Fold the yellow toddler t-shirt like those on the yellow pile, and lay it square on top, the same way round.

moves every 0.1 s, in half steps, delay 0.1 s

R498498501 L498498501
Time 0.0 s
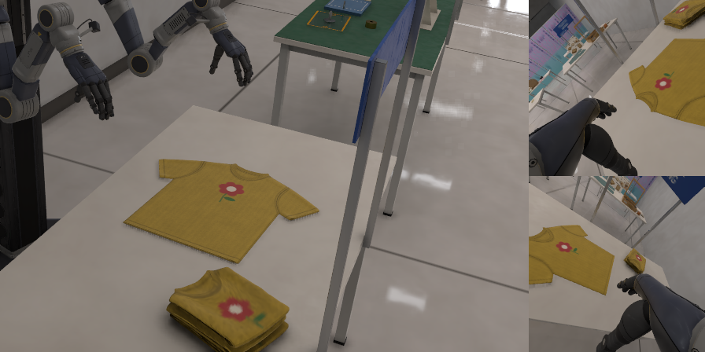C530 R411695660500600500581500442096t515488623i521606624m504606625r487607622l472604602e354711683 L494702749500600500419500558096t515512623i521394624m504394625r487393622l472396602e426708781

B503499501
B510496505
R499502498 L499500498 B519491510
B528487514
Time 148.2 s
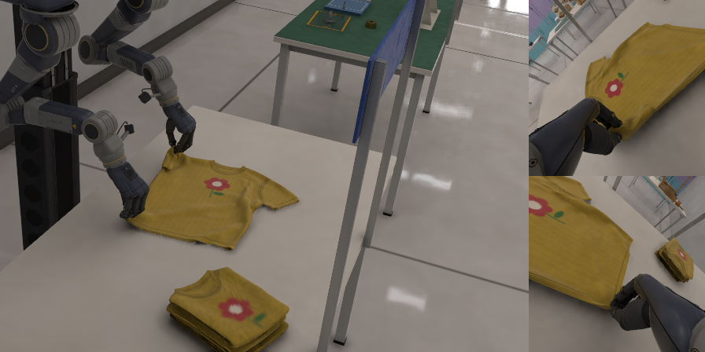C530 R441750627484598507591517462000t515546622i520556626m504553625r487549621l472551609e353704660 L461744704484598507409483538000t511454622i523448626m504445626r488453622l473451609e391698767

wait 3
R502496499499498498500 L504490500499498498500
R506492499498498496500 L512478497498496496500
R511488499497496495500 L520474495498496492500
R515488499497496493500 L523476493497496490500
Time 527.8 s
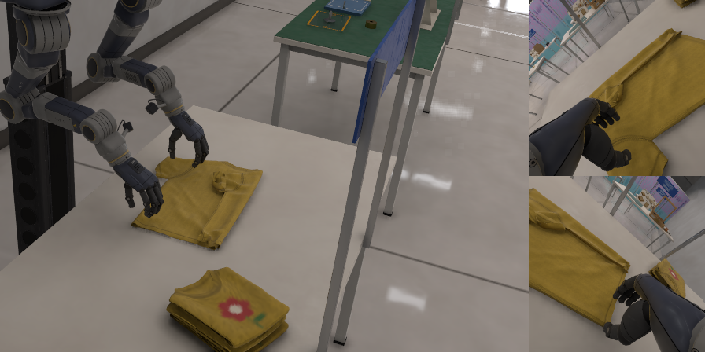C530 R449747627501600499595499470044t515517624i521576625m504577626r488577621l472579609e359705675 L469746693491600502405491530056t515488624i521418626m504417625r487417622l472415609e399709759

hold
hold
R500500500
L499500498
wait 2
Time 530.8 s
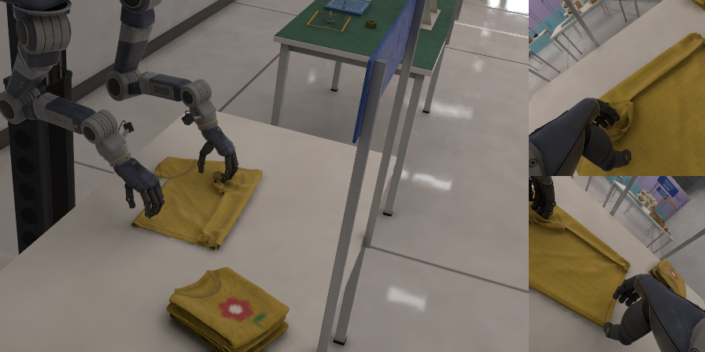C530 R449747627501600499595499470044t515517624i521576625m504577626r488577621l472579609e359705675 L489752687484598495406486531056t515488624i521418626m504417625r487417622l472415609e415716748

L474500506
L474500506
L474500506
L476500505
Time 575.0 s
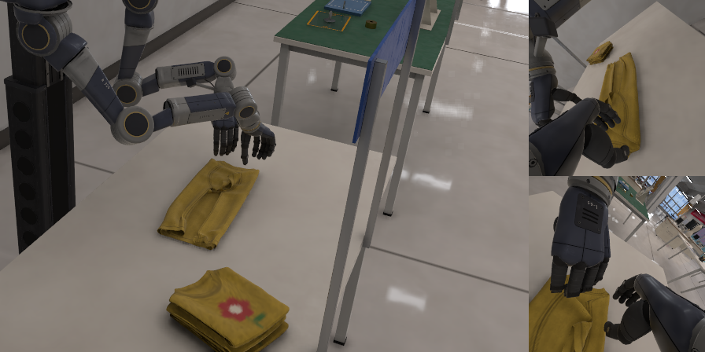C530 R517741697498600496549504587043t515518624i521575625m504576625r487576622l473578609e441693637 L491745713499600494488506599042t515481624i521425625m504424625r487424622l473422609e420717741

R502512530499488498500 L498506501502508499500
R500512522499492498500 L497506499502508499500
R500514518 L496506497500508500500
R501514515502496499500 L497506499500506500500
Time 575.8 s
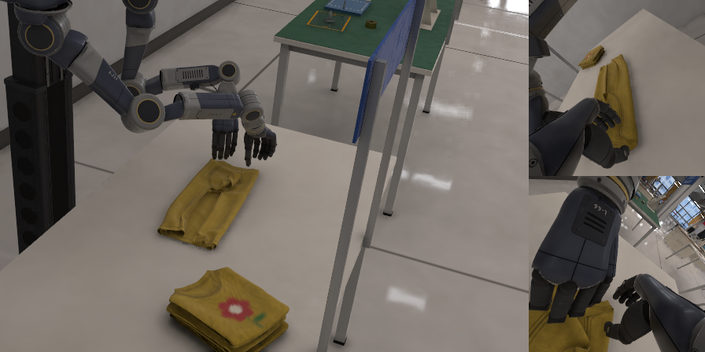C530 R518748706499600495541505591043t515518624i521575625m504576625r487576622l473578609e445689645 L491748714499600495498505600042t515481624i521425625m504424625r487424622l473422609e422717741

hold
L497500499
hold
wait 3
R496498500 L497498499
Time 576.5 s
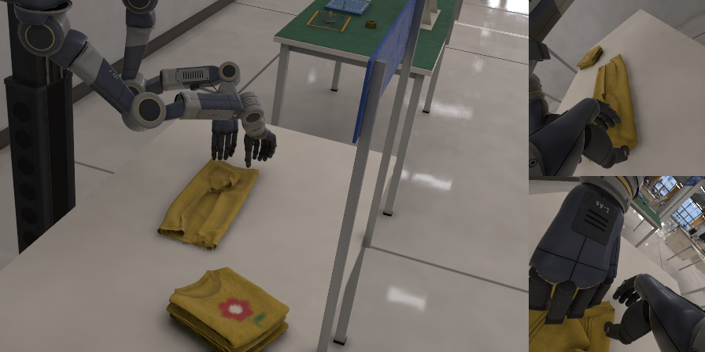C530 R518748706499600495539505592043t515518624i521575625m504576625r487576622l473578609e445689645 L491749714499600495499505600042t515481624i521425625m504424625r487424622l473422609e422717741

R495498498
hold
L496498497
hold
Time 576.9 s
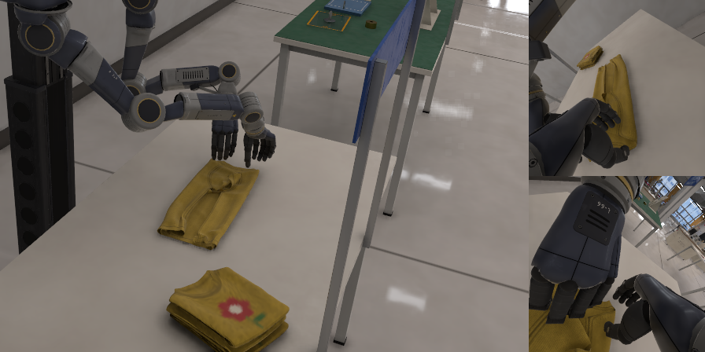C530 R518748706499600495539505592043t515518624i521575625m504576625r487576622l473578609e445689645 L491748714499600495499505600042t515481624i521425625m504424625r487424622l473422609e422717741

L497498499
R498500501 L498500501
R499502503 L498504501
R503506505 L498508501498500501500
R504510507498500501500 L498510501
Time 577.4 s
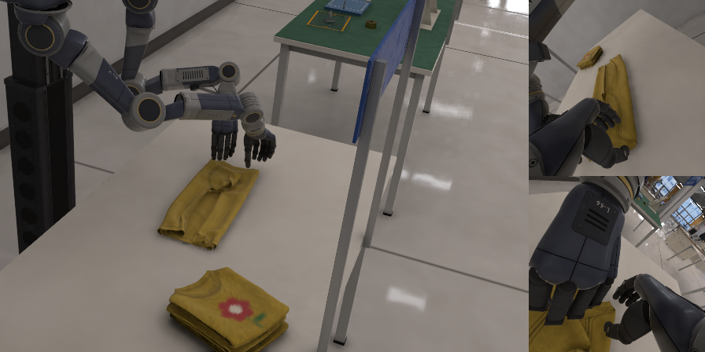C530 R518749706499600495539505592043t515518624i521575625m504576625r487576622l473578609e445689646 L491749714499600495499505600042t515481624i521425625m504424625r487424622l473422609e422717741

R503512505 L501512502497500499500
R502512504 L498514501
R498514501 L497516499
R497516499 L497516499
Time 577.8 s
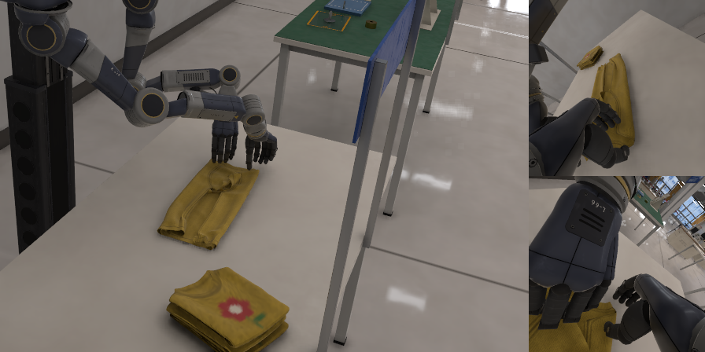C530 R520752708498600494539506592043t515518624i521575625m504576625r487576622l473578609e446687649 L492752714499600493499507600042t515481624i521425625m504424625r487424622l473422609e421717741

R497518499497500499500 L497514499
R497516499 L499514498
R496512497500500500500 L499512498
R496510497 L497508499
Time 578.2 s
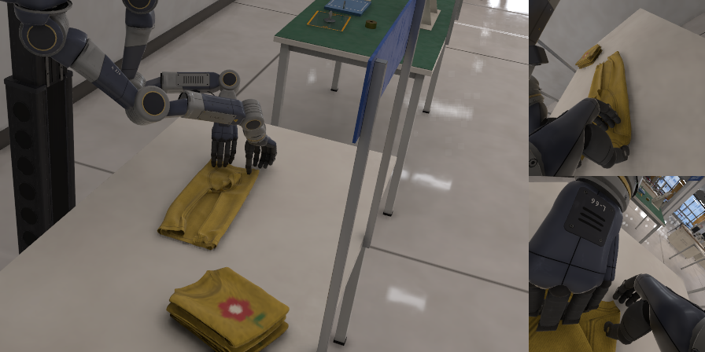C530 R519756707498600493540507592043t515518624i521575625m504576625r487576622l473578609e446687651 L492756714499600493499507600042t515481624i521425625m504424625r487424622l473422609e421717741

R497506499 L497506499
hold
L497504499
hold
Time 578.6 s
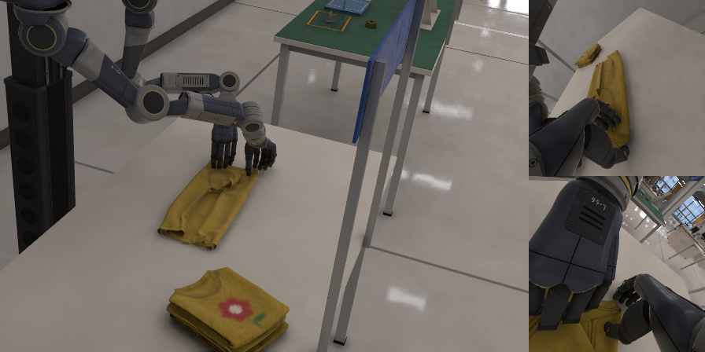C530 R520757708498600494540506592042t515518624i521574625m504576625r487576622l473578609e446687652 L492756714499600493499507600042t515481624i521425625m504425625r487424622l473422609e421717741

hold
R496504495t500505500i500495500m500495500r500495500l500494500 L496504497t500496500i500505500m500505500r500505500l500505500
L496504495
R495504494m500495500r500495500l500494500 L495504494i500505500m500505500r500505500l500505500
R494504492t500505500i500496500m500496500r500496500 Lt501495500i500504500m500504500r500504500l500503500
Rt500506499m500499500r500494500l500495500 L496504497
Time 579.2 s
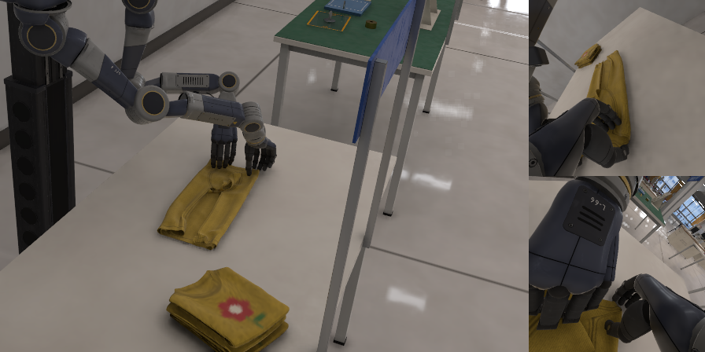C530 R519757707498600494539506592034t515522624i521570625m504570625r488571622l472572609e446687651 L491756713499600493499507600035t514480624i521430625m504430625r487429622l472427609e421717741

Rt501517496i500491498m500496499r500494500l500495500 Lt501495500
Rt502528491i500485496m500492498r500495500l500495500 Lt501494499i500504499m500502500r500506500l500506500
R496504497t502521494i500488497m500493498r500497500l500497500 Lt501483496i500509498m500505499r500506500l500507500
Rt501508498i500495499m500496499r500497500l500496500 Lt502476493i500513496m501507498
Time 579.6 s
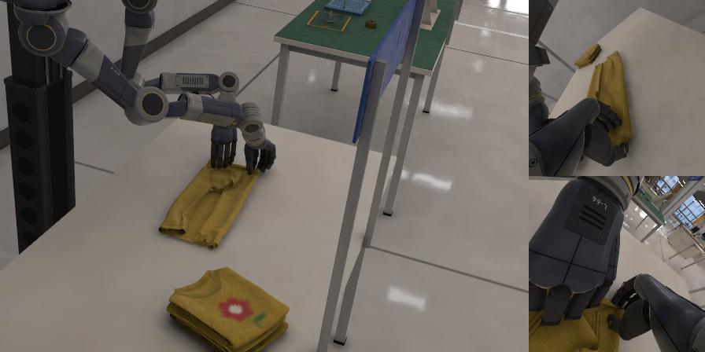C530 R519757707498600494539507592006t516541620i521559623m504564624r488564622l472567609e446687651 L491756713499600493499507600028t515475624i521433625m504432625r487434622l472431609e421717741

Rt500497502i500500501r500496500l500496500 Lt501484496i500510498r500503500l500503500
Rt499494503i500500501m500499501r500496500l500496500 Lt500497500i500504500m500503500r500503500l500503500
Rt499493503i500501501r500497500l500497500 Lt500505502i500500501m500501501r500504500l500503500
Rt499493503r500497500l500497500 Lt500506502r500504500l500504500
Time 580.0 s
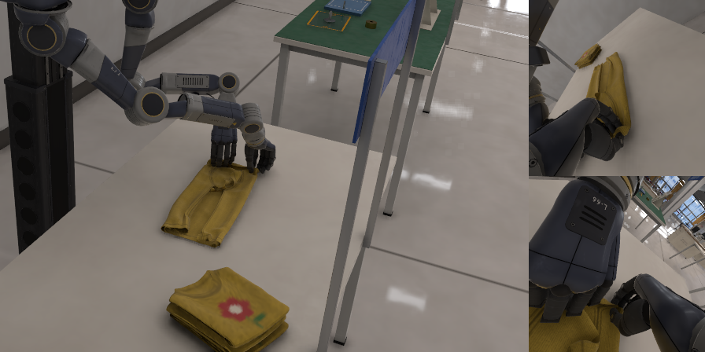C530 R519757707498600494539507592006t516540621i521559624m504563624r488560622l472562609e446687651 L491757713499600493499507600006t516460621i521441624m504438624r487438622l472437609e421717741

Lt500505502i500500501m500501501r500504500l500504500
Rt499495502r500498500l500498500 Lt500504502i500499501
Rt499495501 Lt500504501
Rr500499500 L497504499t500502501r500502500l500501500
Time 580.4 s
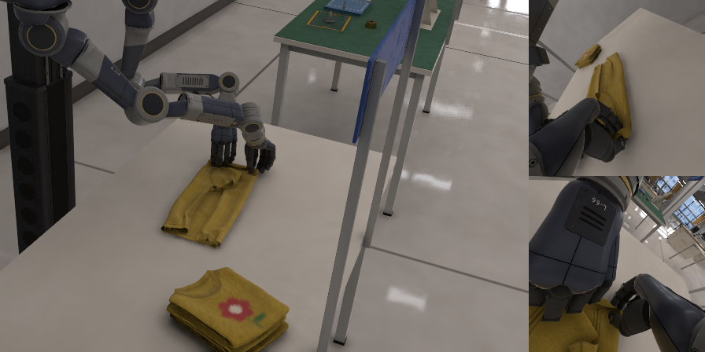C530 R519757707498600494539506592011t515536623i521560624m504562625r488557622l472559609e446687651 L491757713499600493499507600012t516467623i521441624m504439625r487443622l472441609e421717741

Ri500501501 Ll500501500
Rt500496501 Lt500502501
hold
Lt500501500m500501500l501501500
Rt500505499i500496499m500497500 Lt500493498i500503500m500503500
R497504495t501516495i499491497m500494499 L496504497t501482494i500509498m500505499
R496504493t503526489i499486494m500492497r500499500 Lt503473489i499514495m500508498r500501500
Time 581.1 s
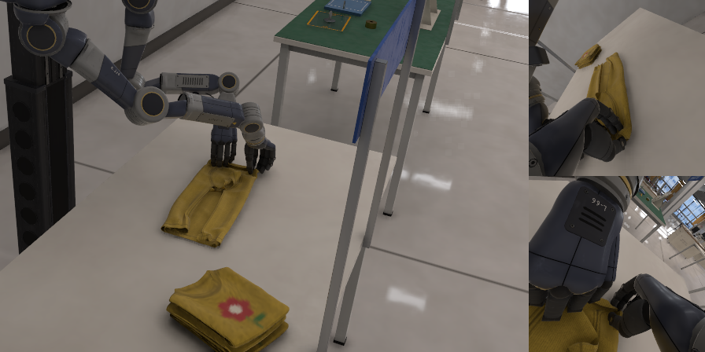C530 R519757706498600494539507592005t516538622i521557624m504560625r488557622l472559609e446687650 L491757713499600493499507600005t515462622i521444624m504441624r487444622l473443609e421717741

R496502493t503523490i499487495m500493497r500498500l500498500 L495504498t503477489i499513494m500508497r500502500l500501500
Rm500493497 L494504496t503478490i499514495r500502500l500502500
R496502495 Lm501507498r500502500
Rt502520491i499486495r500498500l501498500 L496502497l500502500
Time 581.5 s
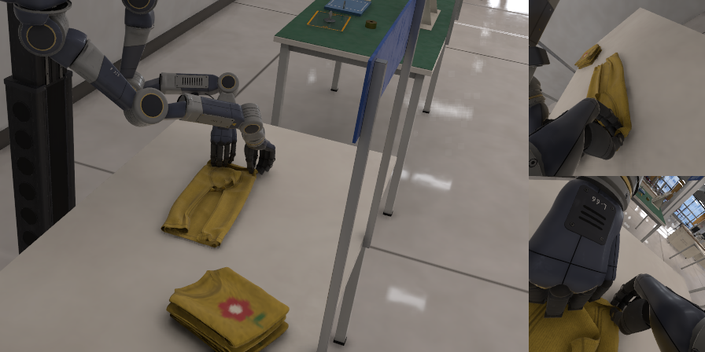C530 R519757706498600494539506592000t516543621i521557624m503557624r488555622l472557609e446688650 L491757712499600493499507600001t515460622i520444625m504444624r487447622l473444609e420717741

Rt503521490i499485495m501493498 Lt504477489i500515494m501508498r500502500l500502500
Rr500498500l500498500 Lt503476489i500516494r500502500l500502500
Rt503521490i500484494r500498500l500498500 L496504500r500502500l500502500
Rt503522490m501492497l500498500 Lt503475489m500507497r500502500
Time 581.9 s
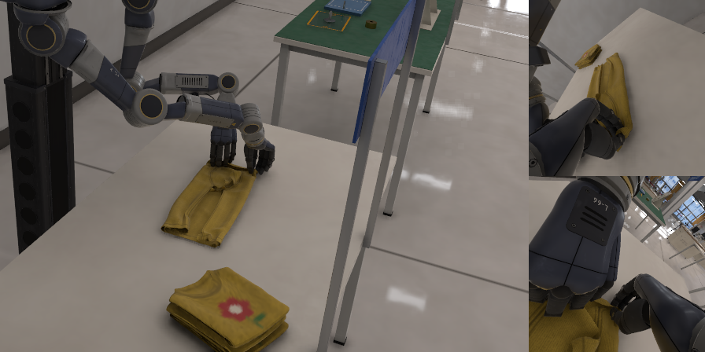C530 R519757706498600494539506592000t516543622i520557625m504556625r488553622l472555609e445688649 L491756712499600493499507600000t516460623i523445625m505445624r487449622l473447609e420717741

Lt503474488i497516493m500508497r500502500l500502500
Ri499484493r500499500l500499500
Rt503523489i499483493m500491496r500499500l500499500 Li497517493
Lr500501500l500501500
R498500496r500499500 L497502499
R498494496l500499500 L495496498t503473487m500509496r500501500
R497486495 L495486498
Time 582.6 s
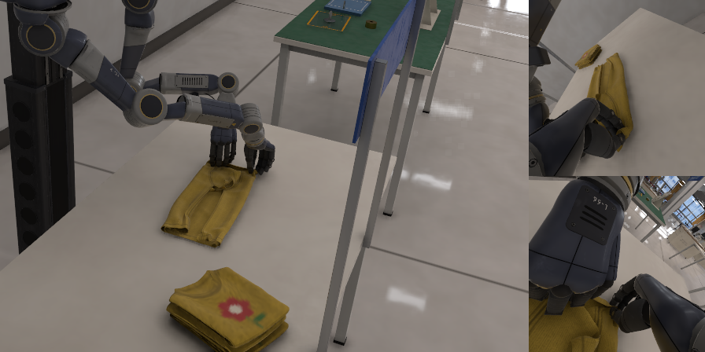C530 R519757705498600494539506592000t516544622i522557625m504556625r488551622l472553609e445688649 L491756712499600493499507600000t517460623i523445626m504446625r487451622l472449609e420717741

R496476493502500499500 L496478495i496518492
R496470491e499502476 L496474493503500501500l500501500
R495468489502500499500 L496470493
R495466489502500499500 L496466491t504474488
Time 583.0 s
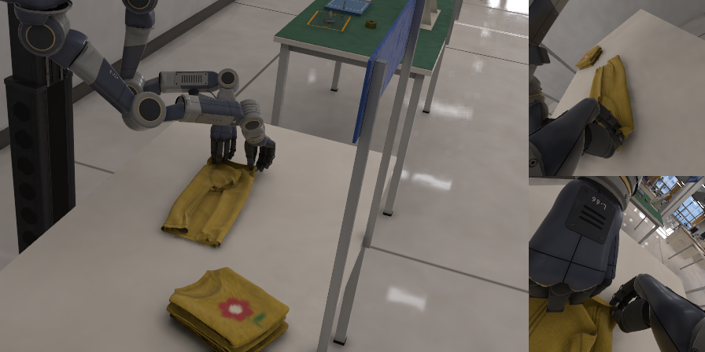C530 R518752704498600495540506592000t517544622i522557625m504555625r488551622l472552609e445689644 L491752711499600494499506600000t514459623i516444626m504447624r487451622l472450609e421717741

R495466489502500499500 L497464488502500499500r500501500
R496464487502500499500 L496464487
R497464484502500499500 L495464485503500501500
R495466485504500498500 L494466483503500501500t504474487
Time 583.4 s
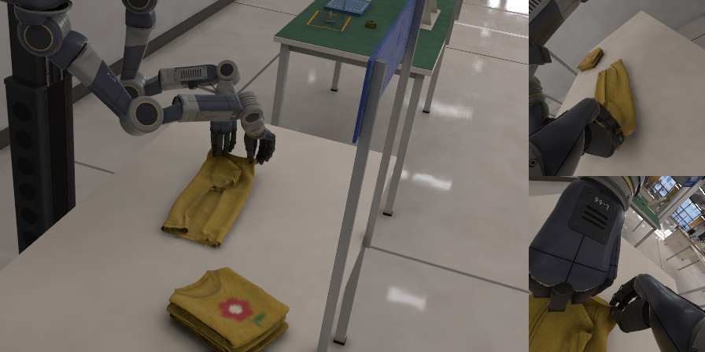C530 R518744701499600496540504592000t517544622i522557625m504555625r488551622l472552609e444690640 L490744708499600495499505600000t514459623i516444626m504447625r487452622l472450609e423717742

R492468484 L494470483502500499500
R492470484502500499500 L494472483502500499500
R493474486 L493474486
R495478485502500499500 L494478487503500501500
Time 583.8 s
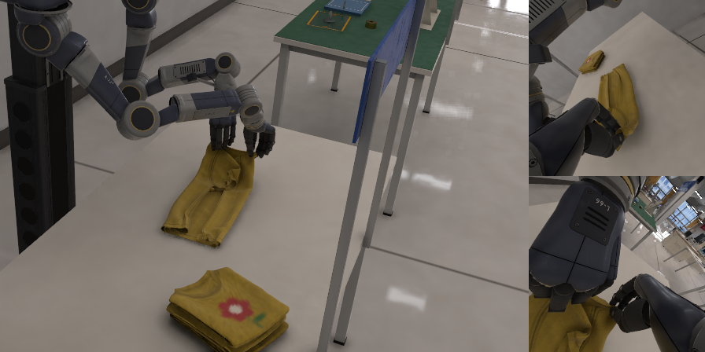C530 R517737698500600498540502592000t517544622i522557625m504555625r488551622l472552609e442691636 L489737705499600497499503600000t514459623i516444626m504447625r487452622l472450609e425717742

R496482487 L496482487
R496486491r500499500 L497488490
hold
L497498499
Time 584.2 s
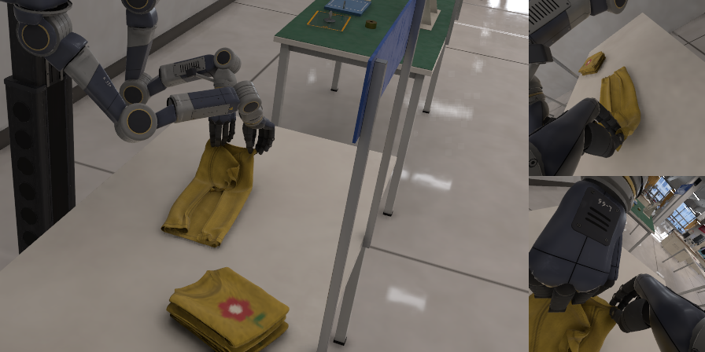C530 R516734696501600499540501592000t517544622i522557625m504555625r488550622l472552609e442692634 L489734703498600498499502600000t514459623i516444626m504447625r487452622l472450609e426717742

hold
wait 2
R496490491502500499500 L496492493
R494482483 L493484486502500499500
R494478478 L492478479
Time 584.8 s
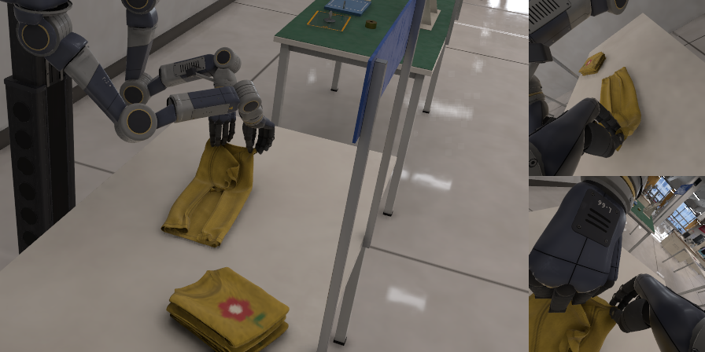C530 R516733695501600499540500592000t517544622i522557625m504555625r488550622l472552609e441692633 L489733702499600498500502600000t514459623i516444626m504447625r487452622l472450609e427717742

R492476475503500501500 L490476476502500499500
R490474471 L490474471
R490474470502500499500 L491472469503500501500
R488474466504500498500 L490472465
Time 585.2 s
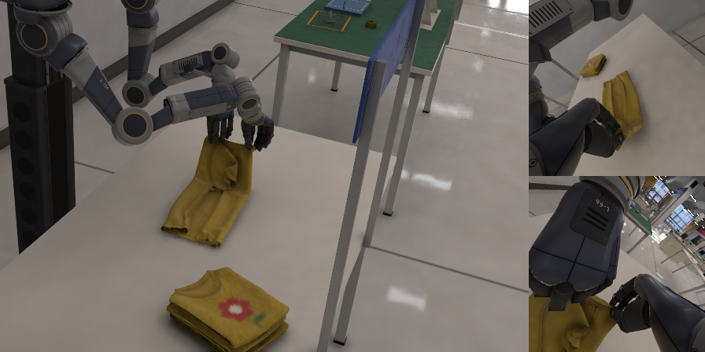C530 R515728689501600501540499592000t517544622i522557625m504555625r488550622l472552609e440693629 L487728696499600500500500600000t514459623i516444626m504447625r487452622l472450609e431717741

R488474461504500498500 L489474463503500501500
R486474458504500498500e488500470 L486476458
R486476453 L484476454504500498500
R483478448504500498500 L484476450504500498500
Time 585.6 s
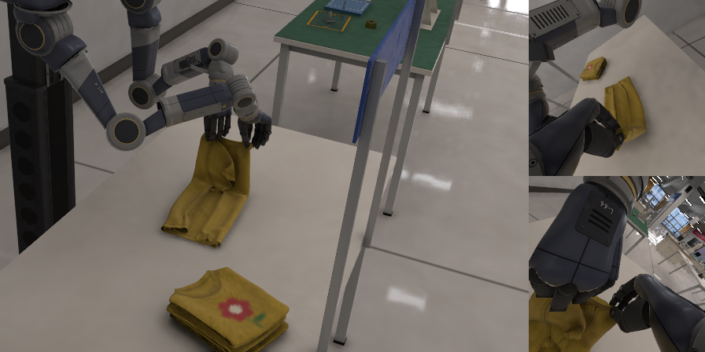C530 R512722681503600503540496592000t517544622i522557625m504555625r488550622l472552609e436694623 L485722688498600502500498600000t514459623i516444626m504447625r487452622l472450609e436716740

R483478446 L483478446504500500500
R483480444504500500500 L481480443
R483484439504500500500 L482484440503500501500
R481490438504500498500 L483490437504500500500
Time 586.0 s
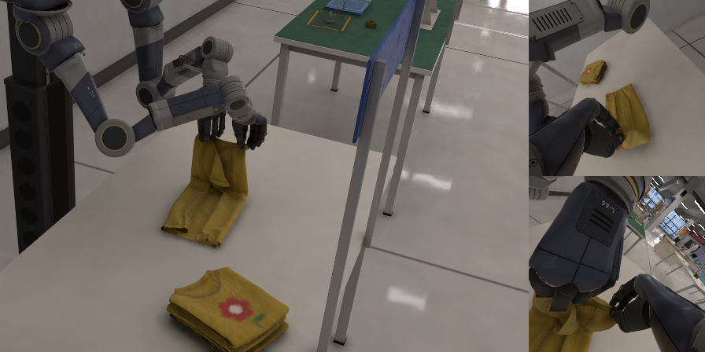C530 R509718668504600507540492591000t517544622i522557625m504555625r488550622l472552609e431696618 L481718675499600505500495600000t514459623i516444626m504447625r487452622l472450609e443715736

R481496438504498498500 L483496437504500500500e535490481
R483504437505500497500 L483502437504500500500
R483510437506500499500 L483508439
R482514440504500500500 L482512440502500499500
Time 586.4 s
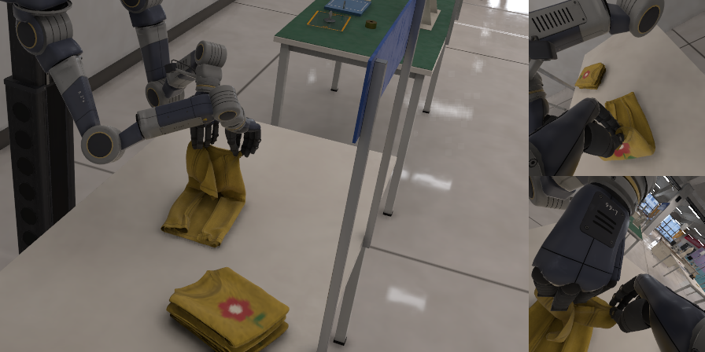C530 R505718655506599511540488591000t517544622i522557625m504555625r488550622l472552609e424699614 L477717661498600510500490600000t514459623i516444626m504447625r487452622l472450609e450713731

R483516442504500498500 L483514442504500498500
R484518445504500498500 L484518445504500500500
R483520448504500498500 L484522450
R484526454 L486526453502500499500
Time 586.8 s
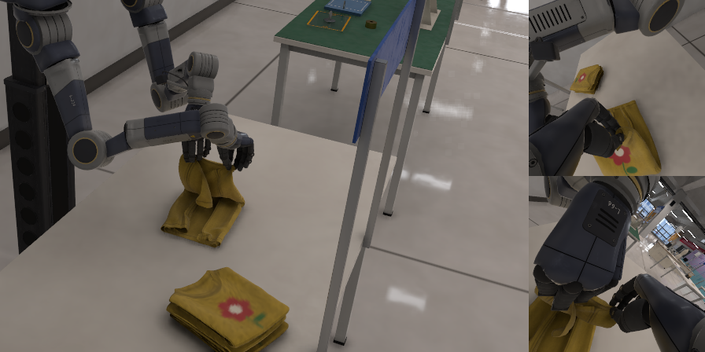C530 R501722642507599514539484591000t517544622i523557625m504555625r488550622l472552609e418701612 L474721649498599513500487599000t514459623i516444626m504447625r487452622l472450609e453711725

R486528458502500499500 L486528458502500499500
R490530461504500498500 L488530461502500499500
R489532463 L490532465502500499500
R490530470502500499500 L490530470503500501500
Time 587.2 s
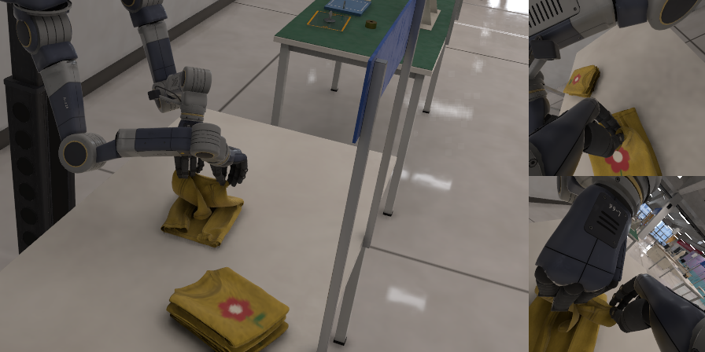C530 R498729632508598517539482590000t517544622i523557625m504555625r488550622l472552609e415703611 L471728639499599515500485599000t514459623i516444626m504447625r487452622l472450609e454709721

R491526473502500499500 L491526473
R493524477502500499500 L493524477502498499500
R495522480502500499500 L493524481
R495520485502500499500 L493522486500500500500
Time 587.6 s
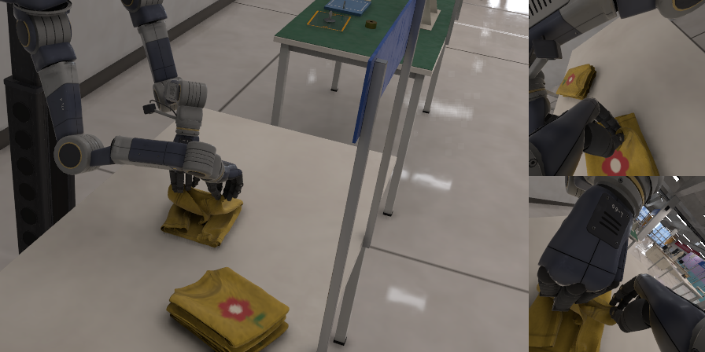C530 R497735626509598518539480590000t517544622i523557625m504555625r488550622l472552609e413703611 L469734633499598518499482598000t514459623i516444626m504447625r487452622l472450609e454708718

R495518489502500499500 L495518489
R497510495 L497510495500500500500
hold
hold
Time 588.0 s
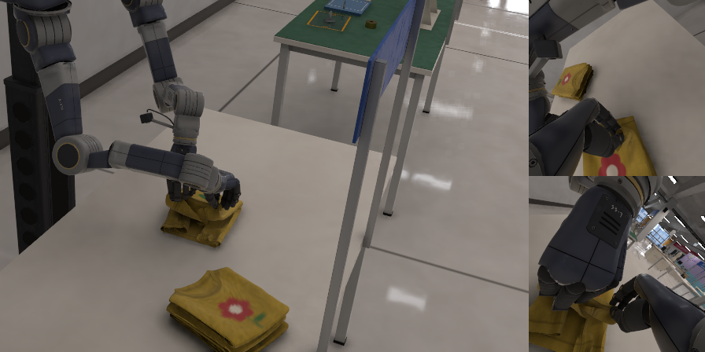C530 R496738624509598520539478589000t517544622i523557625m504555625r488550622l472552609e413703611 L468738631498598518500482598000t514459623i516444626m504447625r487452622l472450609e454708718

hold
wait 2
R500498504 L500498504
hold
hold
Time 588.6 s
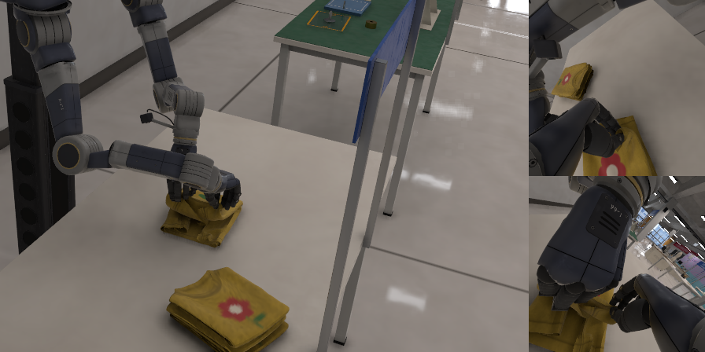C530 R496738624509598519539478590000t517544622i523557625m504555625r488550622l472552609e413703611 L469738631498598518500482598000t514459623i516444626m504447625r487452622l472450609e454708718

hold
hold
R497504499502500499500 L497502499502500499500
R497508495 L497508495
R497512490504500498500 L498512492503500501500
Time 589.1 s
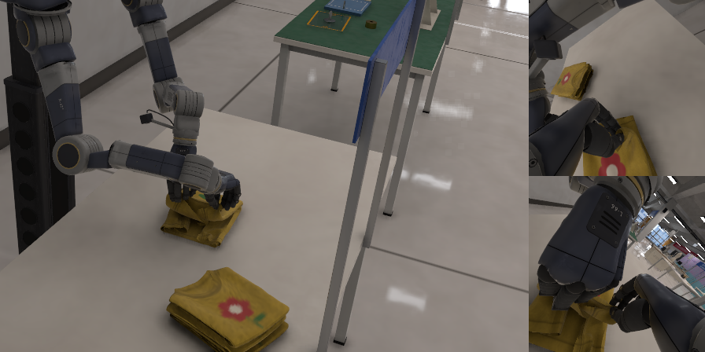C530 R496739623509597520539478589000t517544622i523557625m504555625r488550622l472552609e413703611 L468739630499598519499481598000t514459623i516444626m504447625r487452622l472450609e454708717

R498514487504500498500 L499514489504500500500
R497516488504500498500 L498518487504500500500
R497518488504500498500 L497520488504500500500
R497520488504500498500 L496520491
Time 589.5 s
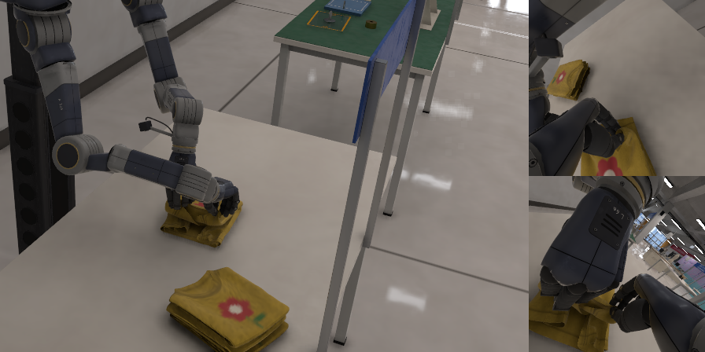C530 R496743620511597524539474589000t517544622i523557625m504555625r488550622l472552609e413703610 L468743627498597523500477597000t514459623i516444626m504447625r487452622l472450609e455706714

R497520488504500498500i497482493 L496520491502500499500
R498520492504500498500 L496520493504500500500
R499518494 L497520495
R498514496502500499500t503523489m501492497 L498516496502500499500
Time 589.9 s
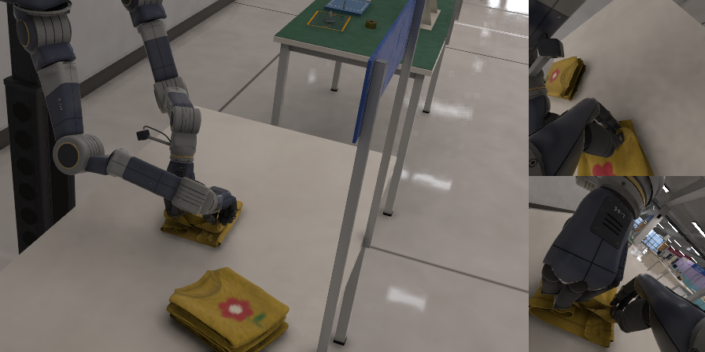C530 R495748618512596526538471588000t515544622i520557626m503555625r488550622l472552609e414702610 L468747625498597525500475597000t515459623i516444626m504447625r487452622l472450609e455705712

R497510499l500499500 L497512499502500499500
R498506501
R499502503499500498500t504524488i500481492m501491496r500499500
hold
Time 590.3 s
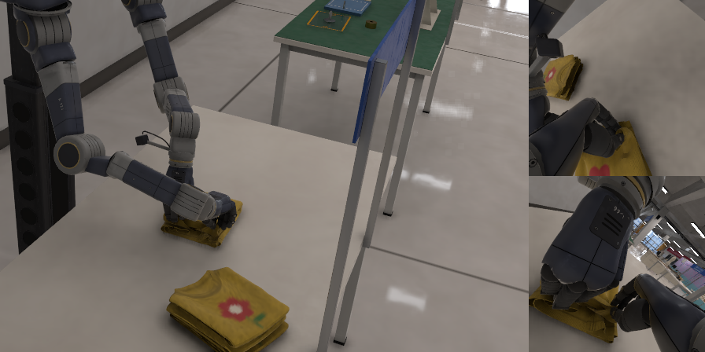C530 R495749618512596527538471588000t515544622i520557626m504555625r488550622l472551609e414702610 L468749625499597526500474597000t515459623i516444626m504447625r487452622l472450609e455705711

hold
L499500503
Rt503523488 Lt504474488
Rt502512494i500490496m500499498r499507501l498507502 Lt503485494i504511496m501500499r500493501l498493501
Rt500489501i500508499m500513500r499518502l498517502 Lt501508500i504493500m500488501r499479502l498482502
Rt499472502i500520499m500522500r499530501l500525501 Lt500525502i503479500m500477501r498469501l499474501
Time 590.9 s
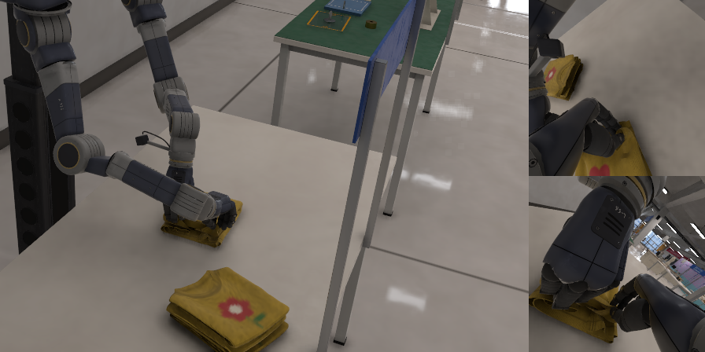C530 R495749618513596527538471588000t516543622i521558626m504558625r487555623l470558611e414703610 L468749625499597526500474597001t516459623i520443626m504444625r487445623l471444610e455705711

Rt499469502i500523499r500521499 Lt499529501i501481499m500479500r500477500l502475499
Ri500517500m500514500r501511498 Li501481500m500484500r502490498
Rt500491500i500507500r501505498l501508498 Lt500509500i501492500r502496498
Ri500501500 Lt500501500
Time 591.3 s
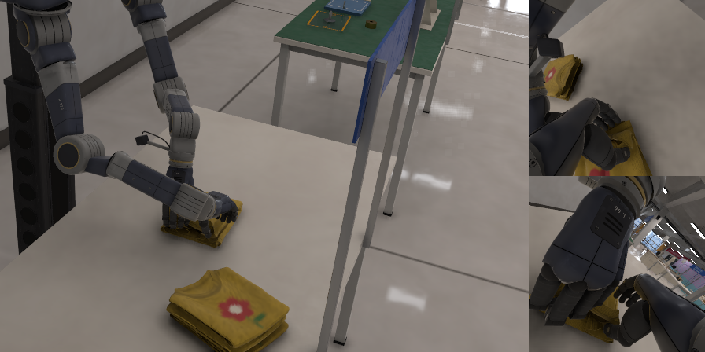C530 R495749618513596527538471588051t515514624i521580625m504579625r487577622l472578610e414703610 L468749625499597526500474597051t515487624i521421626m504421625r488423622l472419609e455705711

Rr500503500
Ri500499500
hold
R499496503496500502500e500496491 L499498503496500500500
R499496503493500504500 L499496503491500500500
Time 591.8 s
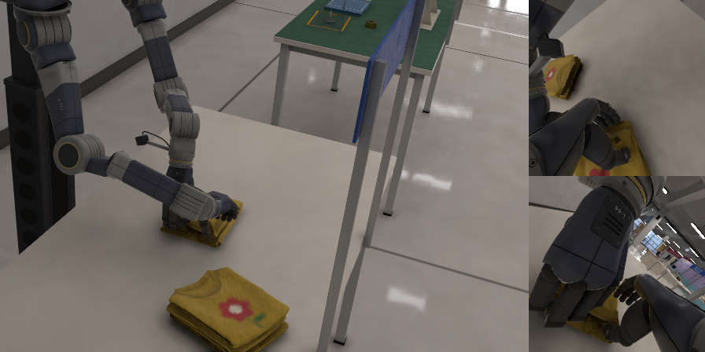C530 R495749618512596526538471588051t515514624i521579625m504579625r487580622l472582609e413702609 L468749625499597526500474597050t515486624i521420626m504421625r488420622l472419609e455705712

R499494503489500505500 L500494504488500499500
R499494503485500505500 L499494503487500500500
R499494503483500506500 L497496504485500501500
R499494503485502505500 L497494504484500499500
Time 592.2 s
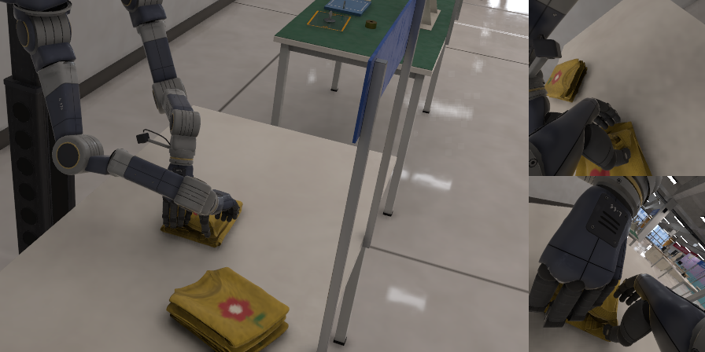C530 R495749617508598517539481590051t515514624i521579625m504579625r487580622l472582609e413702609 L468748625498599517500483599050t515486624i521420626m504421625r488420622l472419609e453708717

R500494504487500504500 L499494503486500498500
R497496504489500505500 L499496503489500501500
hold
hold
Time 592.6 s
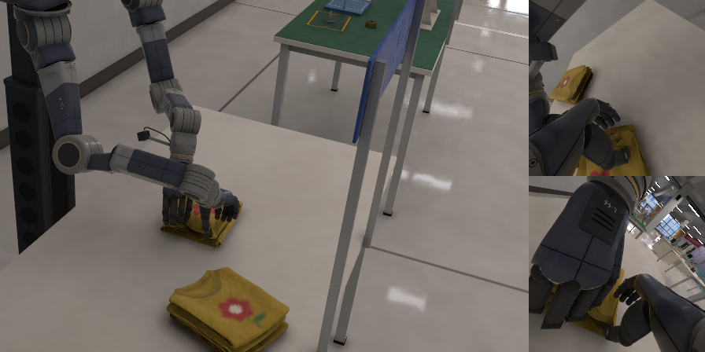C530 R495748617504600508540491591051t515514624i521579625m504579625r487580622l472582609e413702609 L467748625498600507499493600050t515486624i521420626m504421625r488420622l472419609e451710720

L499500503499500498500
hold
hold
hold
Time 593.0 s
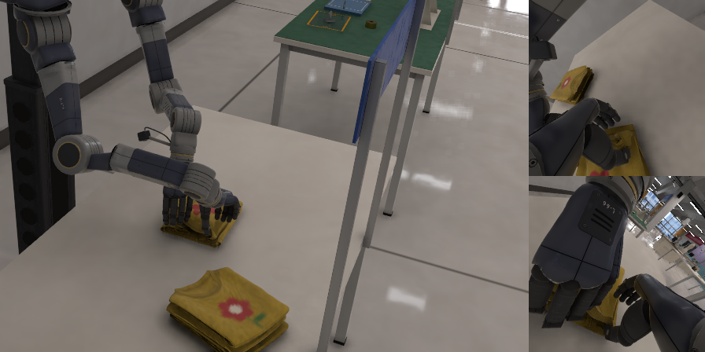C530 R495748617504600508540491591051t515514624i521579625m504579625r487580622l472582609e413702609 L468748625499600507499493600050t515486624i521420626m504421625r488420622l472419609e451710720

hold
hold
R497500504490500503500
R495500504481500507500
R494500505479500508500
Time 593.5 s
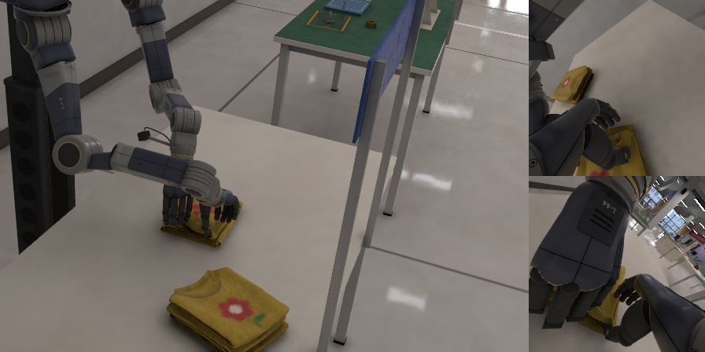C530 R495748617502600502540498592051t515514624i521579625m504579625r487580622l472582609e413702609 L468748625499600507499493600050t515486624i521420626m504421625r488420622l472419609e451710720

R495500503479500508500
R494502496487500506500
R494500487
R491502482 L498498501
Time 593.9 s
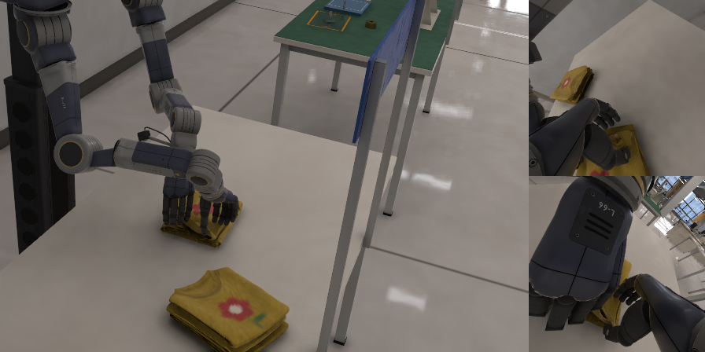C530 R493749615497600492540508591051t515514624i521579625m504579625r487580622l472582609e414702608 L468748625499600507499493600050t515486624i521420626m504421625r488420622l472419609e451710720

R491502478
R491500478
R492498479
R492500479
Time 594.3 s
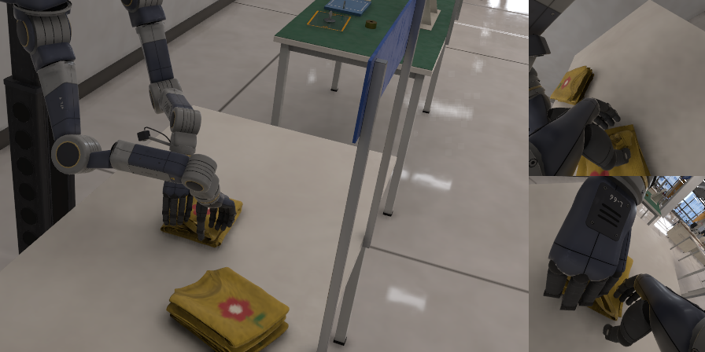C530 R492749610498600492540508591051t515514624i521579625m504579625r487580622l472582609e413701607 L467748624499600507499493600050t515486624i521420626m504421625r488420622l472419609e451710720

R491500478
R491500478
R492500479
R492500479
